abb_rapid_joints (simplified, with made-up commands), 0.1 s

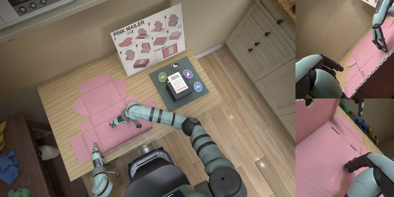R joints 47 19 -50 74 86 -66 -19, 462 27 883, 1 3 -100, 16 99 3, 81, tips 13 -9 102, 18 89 104, 3 90 105. L joints -9 30 -30 133 -2 -68 65, 367 189 937, 43 0 -90, -90 1 -43, 60, tips 13 10 103, 13 -88 104, 5 -37 62. Torso joints 350. Base. Camera 262 -54 1940, 24 -12 -96, -45 -89 0
T_ROB_R: MoveAbsJ [46.7,18.8,-50.5,73.8,86.1,-66.5,-19.2], v10, fine, tool0;
T_ROB_R: g_MoveTo 80.6;
T_ROB_R: Set_thumb [12.8,-9.3,102.4];
T_ROB_R: Set_index [18.0,89.3,104.1];
T_ROB_R: Set_middle [3.3,89.7,105.5];
T_ROB_L: MoveAbsJ [-9.4,30.1,-29.7,132.8,-2.1,-68.3,64.9], v10, fine, tool0;
T_ROB_L: g_MoveTo 59.9;
T_ROB_L: Set_thumb [13.1,10.2,103.4];
T_ROB_L: Set_index [12.9,-88.0,104.1];
T_ROB_L: Set_middle [5.0,-36.7,62.3];
Set_torso [350.0];
Set_base [0.0,0.0,0.0];

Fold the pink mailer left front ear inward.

T_ROB_R: MoveAbsJ [46.2,18.2,-50.6,72.4,85.6,-65.7,-19.9], v60, fine, tool0;
T_ROB_R: Set_thumb [18.8,-6.3,102.4];
T_ROB_R: Set_index [17.8,89.0,104.3];
T_ROB_R: Set_middle [1.3,92.5,105.6];
T_ROB_L: MoveAbsJ [-11.0,32.8,-26.6,132.7,-3.3,-65.5,67.2], v200, fine, tool0;
T_ROB_L: g_MoveTo 60.4;
T_ROB_L: Set_thumb [12.4,9.8,103.7];
T_ROB_L: Set_index [12.5,-89.4,104.4];
T_ROB_L: Set_middle [5.0,-37.1,62.1];
Set_torso [348.9];
